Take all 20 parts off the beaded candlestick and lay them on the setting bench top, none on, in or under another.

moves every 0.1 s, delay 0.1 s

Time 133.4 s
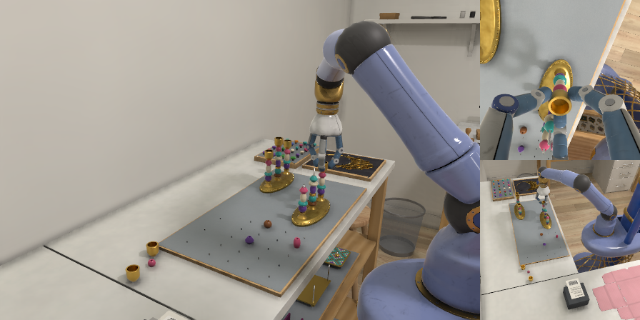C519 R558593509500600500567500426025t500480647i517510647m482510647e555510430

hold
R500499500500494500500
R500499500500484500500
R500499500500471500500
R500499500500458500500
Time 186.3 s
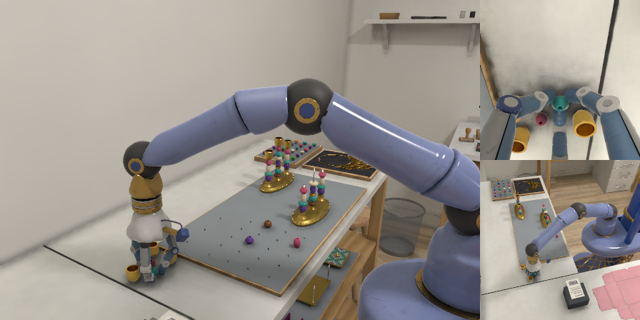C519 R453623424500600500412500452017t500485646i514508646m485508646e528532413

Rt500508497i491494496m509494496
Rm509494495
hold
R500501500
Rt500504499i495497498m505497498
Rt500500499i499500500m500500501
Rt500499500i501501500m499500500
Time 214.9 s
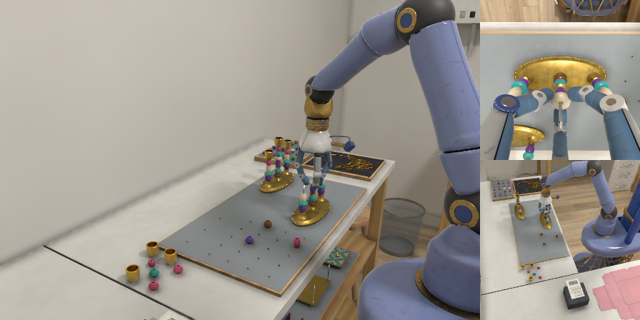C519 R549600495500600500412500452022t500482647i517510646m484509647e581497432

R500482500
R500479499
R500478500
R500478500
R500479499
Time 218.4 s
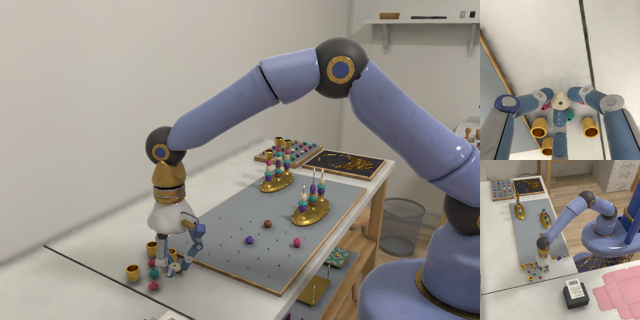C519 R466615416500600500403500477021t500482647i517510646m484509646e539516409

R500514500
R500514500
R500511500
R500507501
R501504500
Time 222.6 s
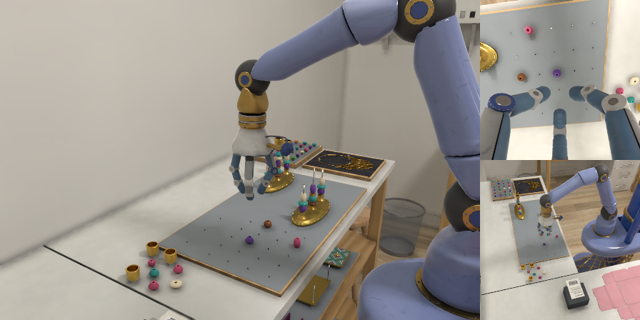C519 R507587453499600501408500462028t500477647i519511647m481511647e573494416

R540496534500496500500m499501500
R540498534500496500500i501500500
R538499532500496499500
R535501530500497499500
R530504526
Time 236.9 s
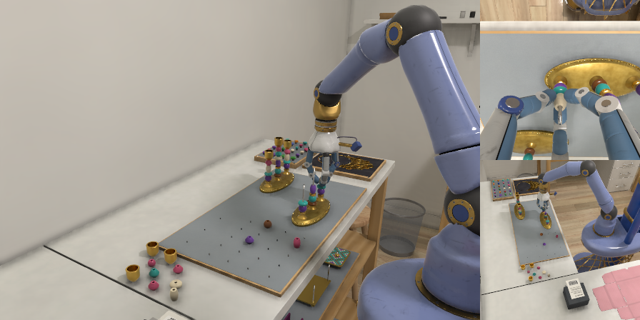C519 R557605509500600501412501453013t500486647i513507646m488507647e581503442

R500496500
R500491500
R501485500
R501481499
R500479499
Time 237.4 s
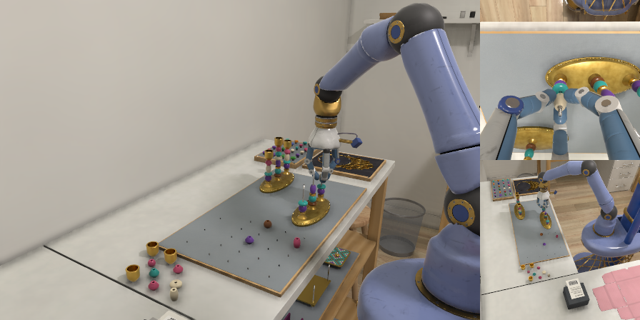C519 R558601509500600501412501453013t500486647i513507646m488507647e582501441

R500477500
R500478500
R499480499
R494482495
R488485489
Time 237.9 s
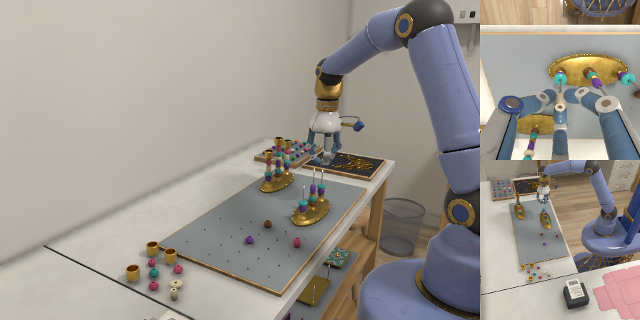C519 R557590509500600501412501453013t500486647i513507646m488507647e583499437

R482488482499501500500
R476491477499503500500i493497497m506495497
R470493472500504500500
R466495468500505500500
R463497464500505501500
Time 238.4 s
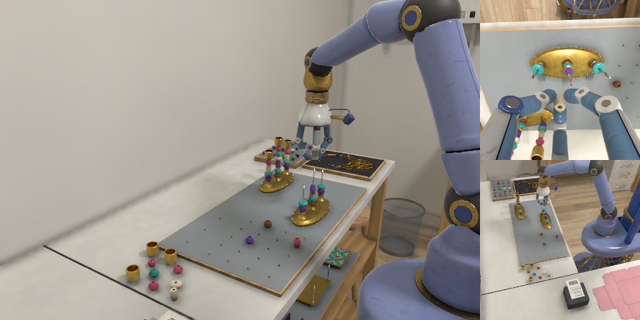C519 R547584499500600501410501456013t500486647i513507646m488507647e582496430

R462499463499506501500
R461501463499507500500
R461503463499508500500
R461505462500508500500
R462506462500508500500
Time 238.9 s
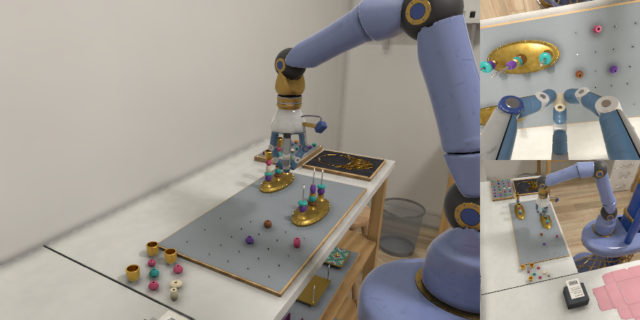C519 R526584479500600501405500467013t500486647i513507646m488507647e579494422

R461507462499508501500
R461508463499508501500
R461510463500508500500
R462512464500508500500
R463513464500508501500
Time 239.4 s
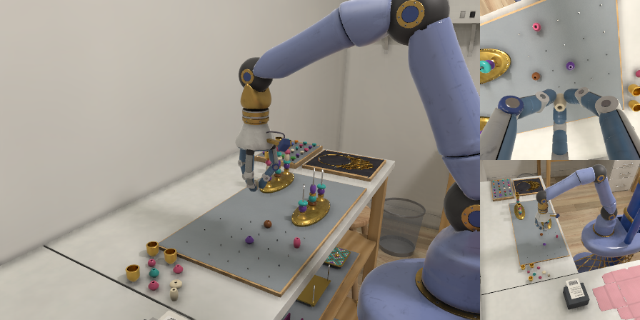C519 R506588458501600501402501482013t500486647i513507646m488507647e570496418

R464515464500508501500
R464518464499507501500
R465520465499506501500
R468523469500506501500
R472526473500505501500
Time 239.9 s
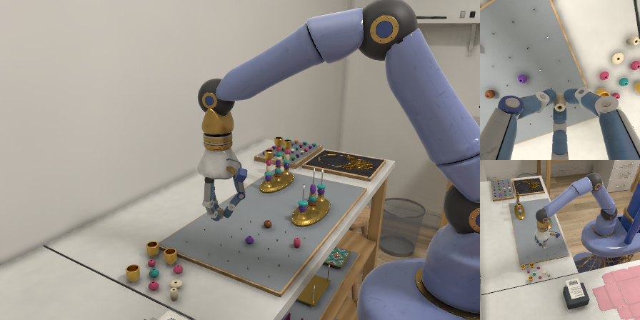C519 R486597438501600500400501496013t500486647i513507646m488507647e557502415

R478527479500504501500
R484527484
R491525491500501501500
R495522496
R498518499
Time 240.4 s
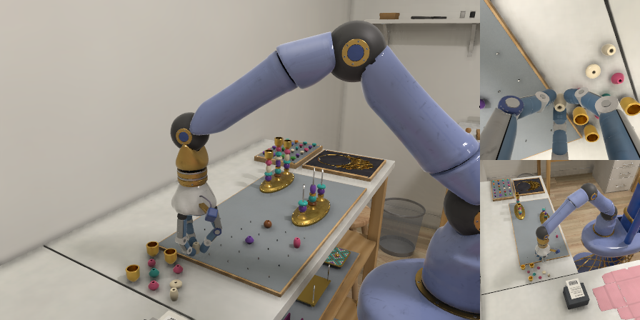C519 R476611428500600501400500502013t500486647i512507646m488507647e546510412

R500516500t500506497i495497497m506496496
R501515500
R501514500
R500511500
R500508500
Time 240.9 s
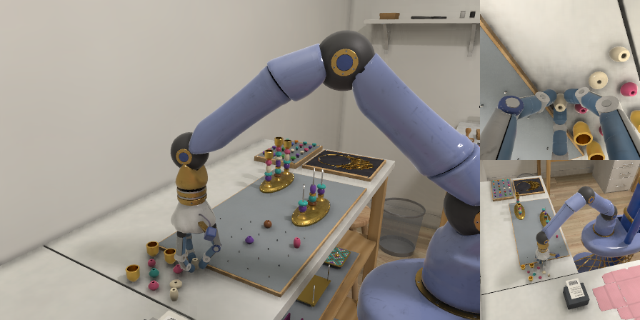C519 R475620427500600500400500503012t500486646i513507646m488507646e542513413

R500505500
hold
hold
hold
Rt500502499i497498499m503498499
Rt500500501i499500500m501500500
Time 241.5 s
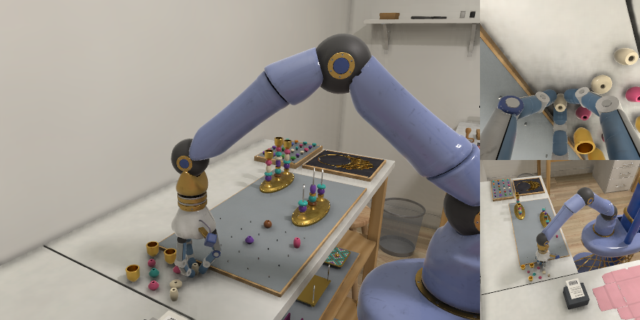C519 R475623427500600501400500503012t500486646i513507646m488507646e541514413

Rt500499500i501501500m499500500
Rt500499500i501501500m499501500
Rt500498499i502501499m498501499
Rt500497500i503501500m497501500
Rt500498500i502501500m498501500
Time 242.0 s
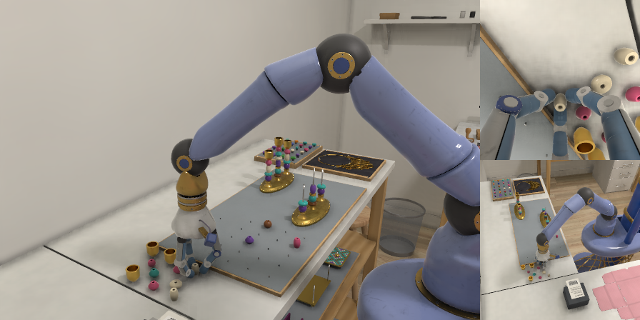C519 R475623427500600501400500503017t500484646i515508646m486508646e541514413

Rt500498500m498501500
hold
hold
Rt500499500
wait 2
R500496501
R500491501
R501485500
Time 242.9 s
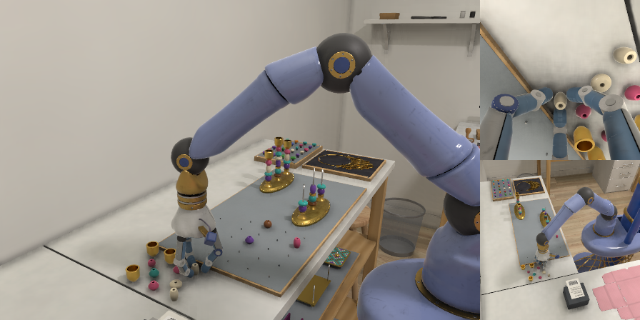C519 R475622427500600501400500503022t500481646i516509646m484509646e542514413

R501481499
R501477500
R503475502
R508473508500499500500
R515471513500497499500t500499500i501501500m499501500
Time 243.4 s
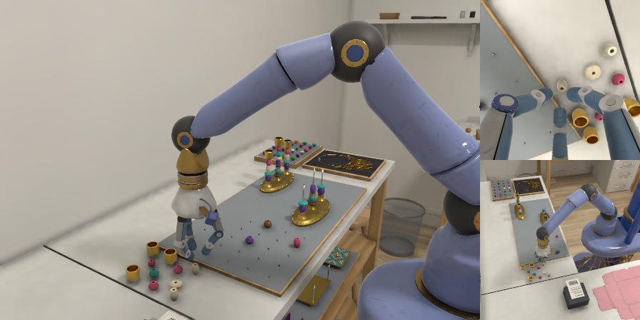C519 R476610428499600501400499502022t500481646i516509646m484509646e546510413

R522470520500496499500
R527470525500495500500t500499500i501501500
R532473529500493500500
R535476531500492499500t500499500i501501500m499501500
R537478533500492499500
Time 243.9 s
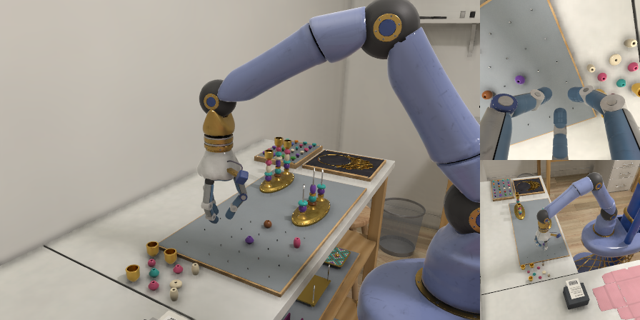C519 R490595441499600501400499492025t500480646i517510646m483510646e559501415

R538481534500491499500t500498500i502501500m498501500
R538483534500491499500t500499500
R538485534500491499500t500499500
R538487534500491499500
R539489534500491499500
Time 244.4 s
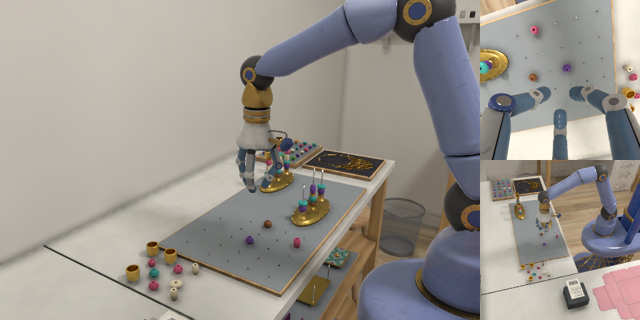C519 R510585459499600500403499476029t500478646i519511646m481511646e573494417

R539491535500491499500
R538492535500491499500
R539494535500492499500
R538496534501492500500
R536498533501493500500
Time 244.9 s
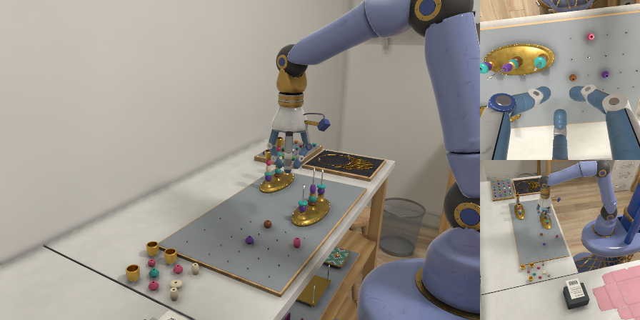C519 R531581478500600500408500460029t500478646i519511646m481511646e581493420

R534499530500495499500
R529502526500496499500
R524504522501497500500
R518508517
R512511512
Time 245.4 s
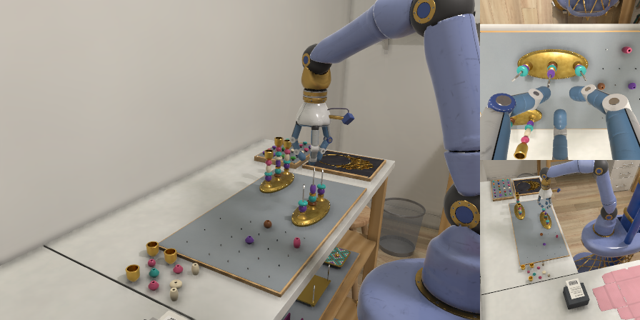C519 R546582493499600500412500453029t500478646i519511646m481511646e584494425

R506516506500500499500
R502519502
R500521500
R500522500
R500523500
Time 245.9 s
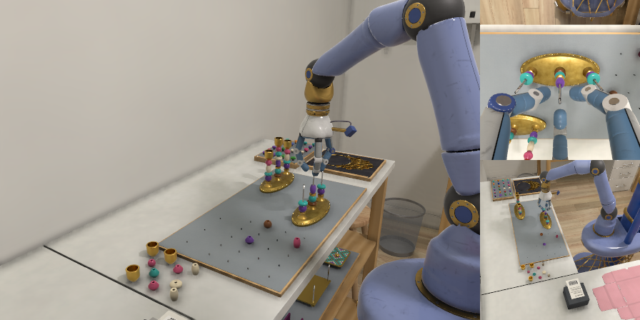C519 R549592495500600500412500452029t500478646i519511646m481511646e583495429

R500523500
R500521499e492504505
R500519499
R499514500
R500509500
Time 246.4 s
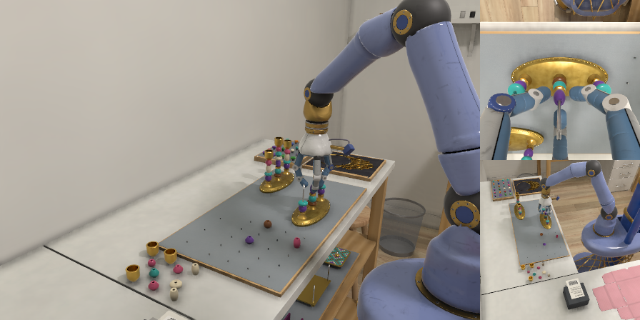C519 R549604495500600500412500452029t500478646i519511646m481511646e580498433

R500504500
hold
hold
Rt500502500i498499500m501499500
Rt500505500i496498500m503498500
hold
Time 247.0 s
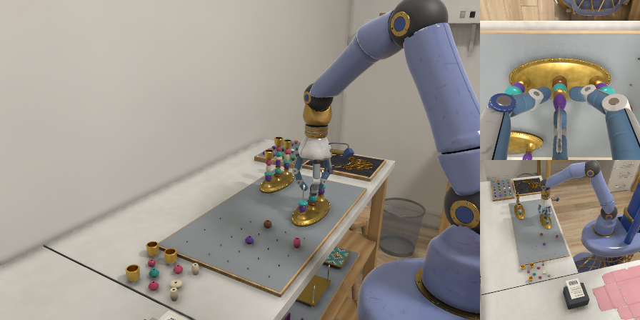C519 R549605495500600500412500453027t500479646i519511646m481511646e579498434

Rt500505500i496498500m504498500
Rt500505500i496498500m504498500
Rt500505500i496498500m504498500
Rt500499500i496497500m504498500
Rt500499500i500499500m504498500
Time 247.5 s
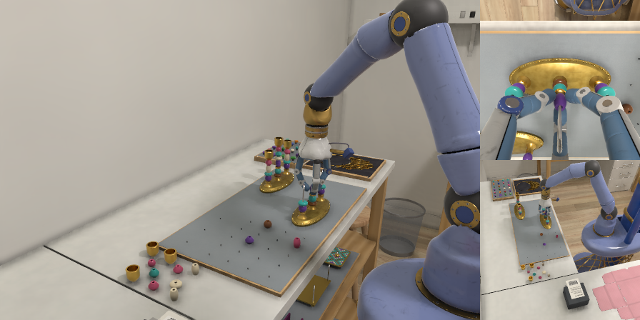C519 R549605495500600500412500453015t500485647i513508647m486508646e579498434

Rt500502499i499499499m500499500
Rt500507498i495497497m503498498
Rt500508497i493496497m504497497
Rt500505498i495497498m504498498
hold
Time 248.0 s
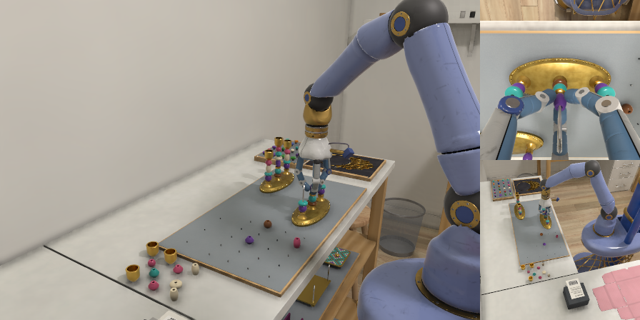C519 R549605495500600500412500453013t500486647i513508647m488507646e579498434

R500499500
R500496500
R500492500
R500486500
R500482500
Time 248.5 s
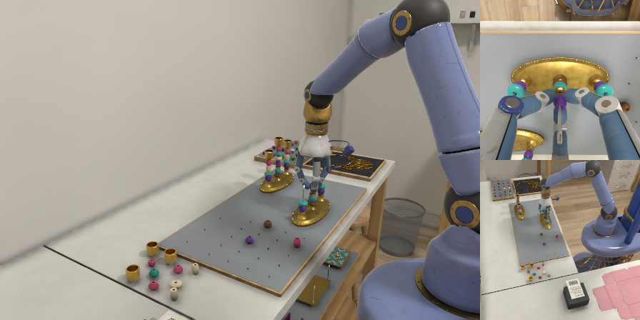C519 R549603495500600500412500453013t500486647i513508647m488508646e580498433

R500480499
R500478499
R500477499
R500478500
R500478500
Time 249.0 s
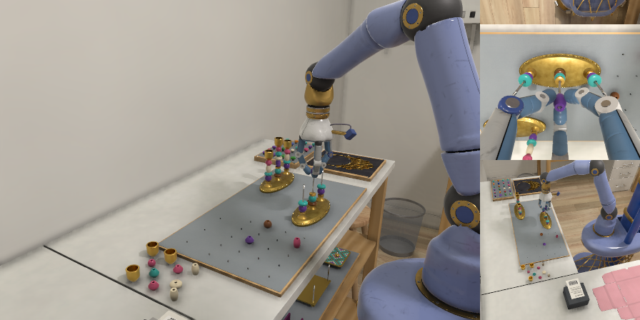C519 R549591495500600501412500453013t500486647i513508647m487507646e582495429

R499479499
R496483496
R492487492
R487492487
R482495481
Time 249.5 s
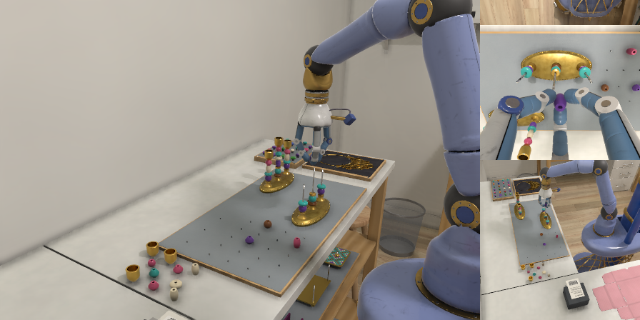C519 R546582493500600501412500453013t500486647i513508647m488508646e584494425

R477497475
R473499471
R469501468
R466503465499501500500
R464504463
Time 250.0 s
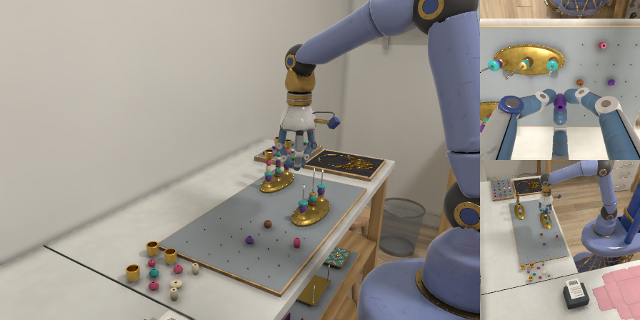C519 R532582478500600501412501453013t500486647i513508647m488508646e583492420

R464505463500501501500i495497497m504496497
R464507462500501501500t500505498i494496497m505496497
R464508462
R464508463499501500500i496497498m503497498
R465509463
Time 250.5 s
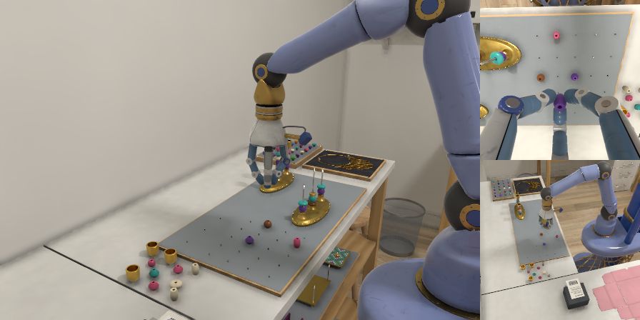C519 R513585457500600501411501454013t500486647i512507646m488507646e578493416

R465511463500501501500i495497498m504497498
R464511463500501501500
R465514464
R467517465i494496497m505497498
R468519466500501501500m506496497
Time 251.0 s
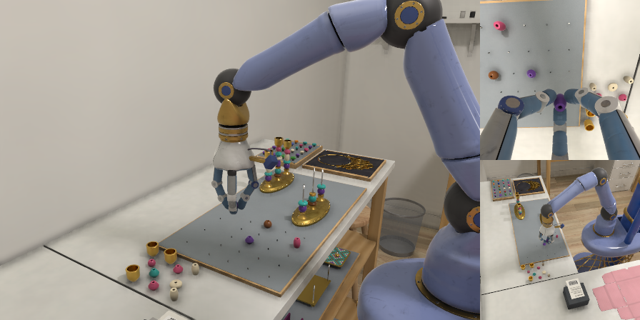C519 R494592437501600501410501456013t500486647i512508647m487507646e567496414

R469522468t500506498
R471525471i493496496
R475527475t500506497
R482527481
R488526487
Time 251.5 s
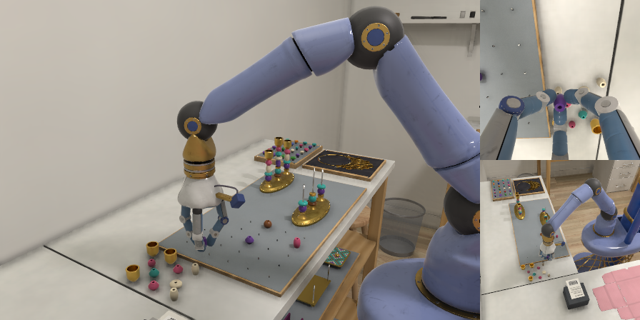C519 R479605421500600501410501457013t500486647i512507646m488507646e552504412

R493523493
R497520496
R499517499500501500500t500505498i495497497m505497497
R500514500t500504498i496497498m504497498
R500514501
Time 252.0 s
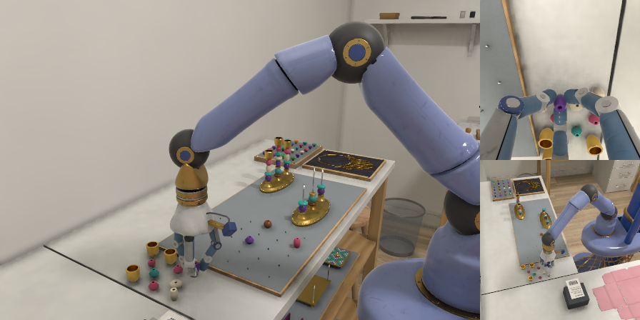C519 R477617418500600501409501457013t500486647i512508646m488507646e545510411

R501514501
R500511500
R500508500
R500504500
hold
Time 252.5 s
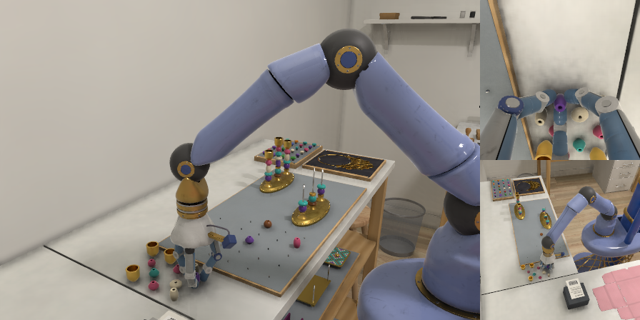C519 R477623418500600501409501458013t500486647i513507646m488507646e543513412

hold
Rt500503499i496498499m503498499
Rt500501500i499499500m501499500
Rt500499500i501500500m499500500
Rt500499500m499501500
Rt500498499i502501499m498501499
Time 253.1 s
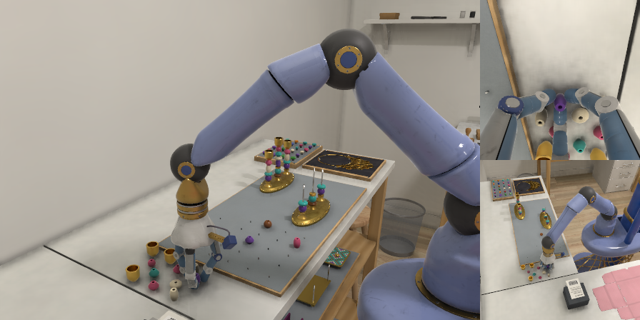C519 R477623418500600501409500458015t500485647i513508647m487508647e543513412

Rt500498500m498501500
Rt500497500i503502500m498501500
hold
Rt500498500m498501500
hold
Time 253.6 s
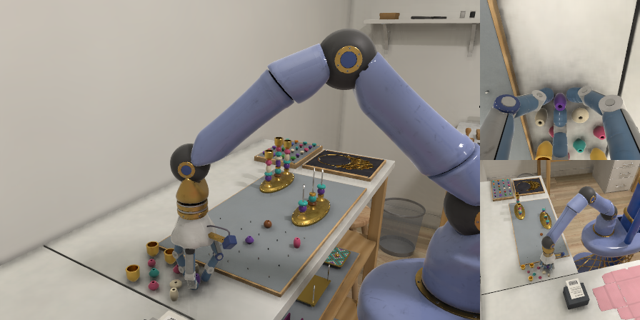C519 R477623418500600501409500458022t500481647i517510647m484509646e543513412

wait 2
R500496500
R500492500
R501486500
R501481500
R501477501
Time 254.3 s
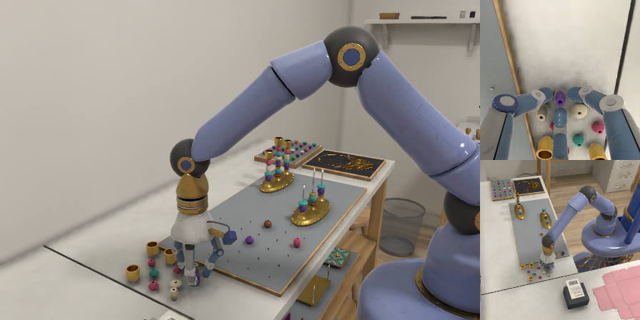C519 R477619418500600501409500458023t500481647i517510647m483510646e544511411

R502475503
R508473509
R514471515t500499500
R521470521500499500500
R526471527t500499500i501501500m499500500
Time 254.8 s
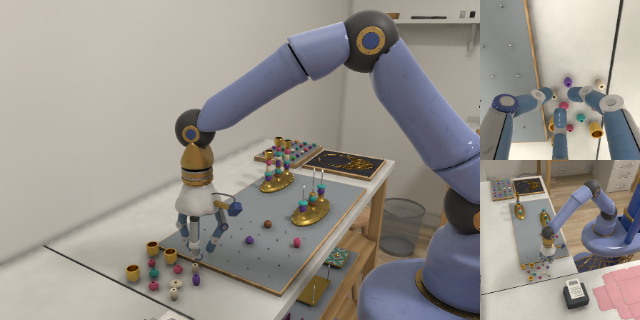C519 R480605422500600501409500458023t500480647i517510647m483510646e552505412

R530474532t500499500
R533477534500499499500t500498500i502501500m498501500
R534479536t500499500
R535481536t500498500i502501500m498501500
R536484537500499499500t500499500
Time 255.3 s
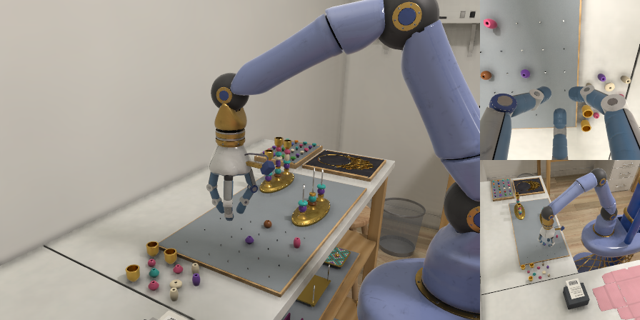C519 R496592439499600501410500456027t500478647i518511647m482511646e567496414

R536486538t500499500
R536488538500499499500t500499500
R536489538
R537490538500499500500
R537491538
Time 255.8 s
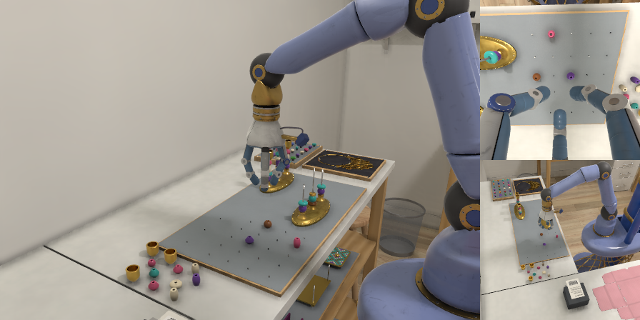C519 R515584459500600500411500455030t500477647i520512647m480511646e578493416

R536493538500499499500
R535495538
R535497537
R535498535
R531501531501499500500
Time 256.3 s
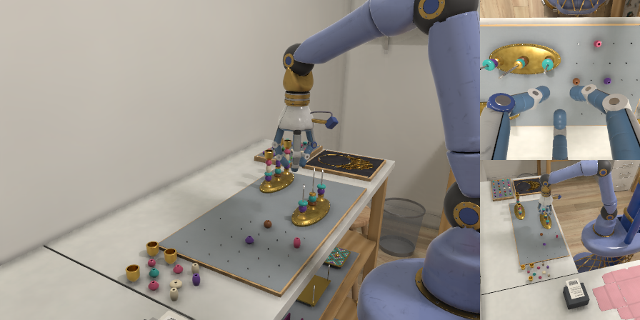C519 R534581480500600500412499453030t500477647i520512647m480511646e583492420

R526503528
R521505522
R516509516
R510513510
R505517505
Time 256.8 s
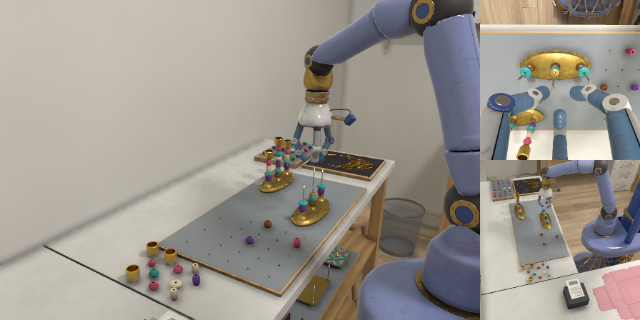C519 R548583494499600500412499452030t500477647i520512647m480511646e584494426

R501521502
R500522501
R500522500
R500522499
R500522500
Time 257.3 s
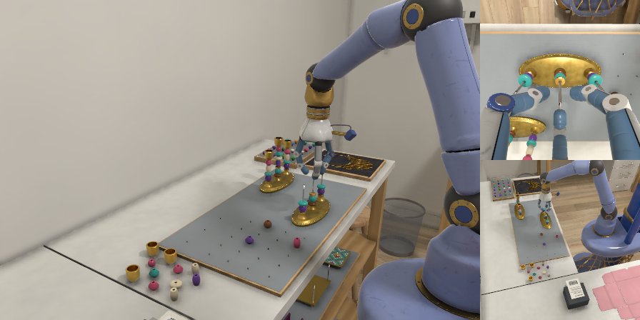C519 R549594495500600500412500452030t500477647i520512647m480511646e583496430

R500522500
R500521500
R500519500
R500514500
R500509500
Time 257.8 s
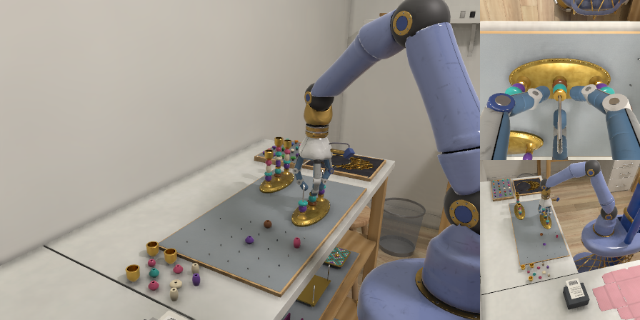C519 R549606495500600500412500452030t500477647i520512647m480511646e580499435

R500504499
hold
hold
R500500500t500503500i498498500m502499500
Rt500505500i496497500m504498500
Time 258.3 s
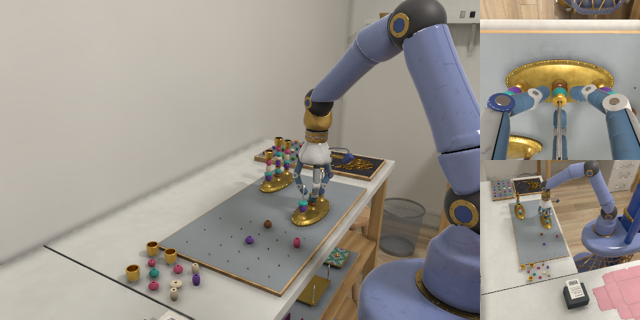C519 R549608495500600501412500452030t500477647i520512647m480511646e579499435

Rt500505500i496497500
Rt500505500i495498500m504498500
Rt500505500i495498500m504498500
Rt500505500i495498500m504498500
Rt500501500i495497500m504498500
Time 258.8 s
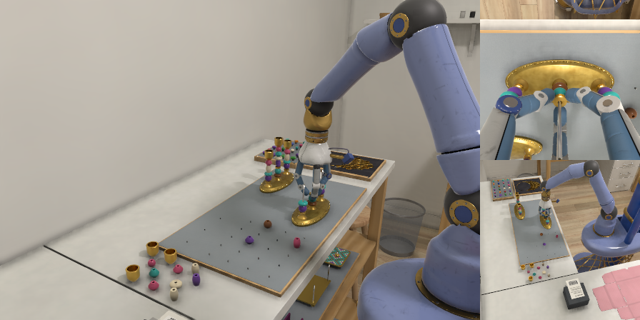C519 R549609495500600501412500453017t500484647i514508647m486508646e579499435

Rt500502499i498498499m501499500
Rt500506497i494496496m505497497
Rt500507497i493496495m507496496
hold
hold
